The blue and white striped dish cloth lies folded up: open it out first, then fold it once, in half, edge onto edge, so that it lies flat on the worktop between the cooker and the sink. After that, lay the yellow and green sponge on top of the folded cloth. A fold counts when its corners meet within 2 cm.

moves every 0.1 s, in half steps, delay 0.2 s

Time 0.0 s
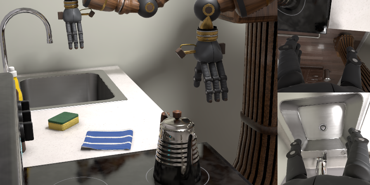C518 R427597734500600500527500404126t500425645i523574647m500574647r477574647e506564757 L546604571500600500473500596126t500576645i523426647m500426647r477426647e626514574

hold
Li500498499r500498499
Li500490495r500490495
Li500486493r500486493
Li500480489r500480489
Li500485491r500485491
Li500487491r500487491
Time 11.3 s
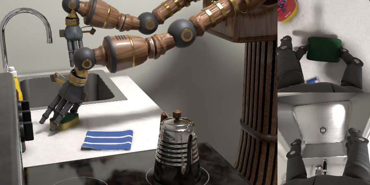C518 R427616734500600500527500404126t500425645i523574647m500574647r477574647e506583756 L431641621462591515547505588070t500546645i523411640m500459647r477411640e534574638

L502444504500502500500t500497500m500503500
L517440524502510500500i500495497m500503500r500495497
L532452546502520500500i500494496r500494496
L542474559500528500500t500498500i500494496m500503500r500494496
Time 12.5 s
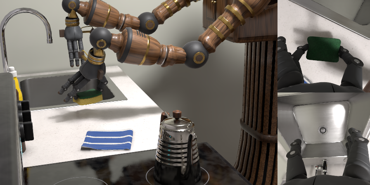C518 R427616734500600500527500404126t500425645i523574647m500574647r477574647e506583756 L450628650473591531582505557076t500547645i523401632m500454647r477401632e546596651

L542502563500530500500
L537514556500526498500
L530528545500520498500
L517540524500512500500i500499499r500499499
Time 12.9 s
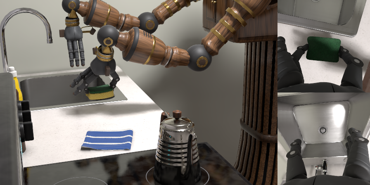C518 R427616734500600500527500404126t500425645i523574647m500574647r477574647e506583756 L460629664481591536593505536076t500547645i523401632m500454647r477401632e551601660

L505546509
L502540502
L502530498
L500514498
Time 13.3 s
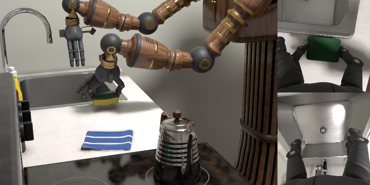C518 R427616734500600500527500404126t500425645i523574647m500574647r477574647e506583756 L463638669484591538596505529076t500547645i523400631m500454647r477400631e554604665

L500504502
hold
hold
L500498498m500504500
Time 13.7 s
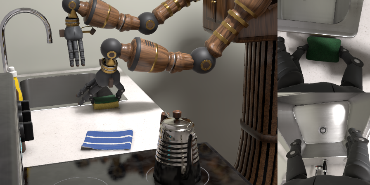C518 R427616734500600500527500404126t500425645i523574647m500574647r477574647e506583756 L463641669484591538595505529076t500547645i523400631m500454647r477400631e555604664

L500498498500502500500t500501500i500499500m500500501r500499500
Lt500509500i500498499m500492500r500498499
Lt500513500i500498499m500488500r500498499
Lt500512499m500489499
L500498500t500509499m500492499
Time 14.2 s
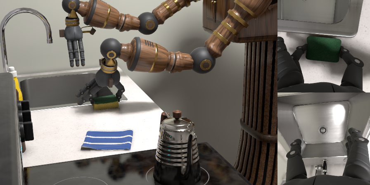C518 R427616734500600500527500404126t500425645i523574647m500574647r477574647e506583756 L463641669484591538596505529083t500550645i523398630m500450647r477398630e555604664

L500490500t500504499i500499499m500497499r500499499
L500482500t500502500
L500470500
L502458502
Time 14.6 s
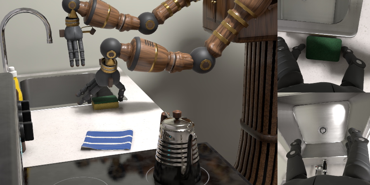C518 R427616734500600500527500404126t500425645i523574647m500574647r477574647e506583756 L463640669484591538596505529104t500561645i523399630m500439646r477399630e555604664

L500452502
L502454500
L502472500
L500490500
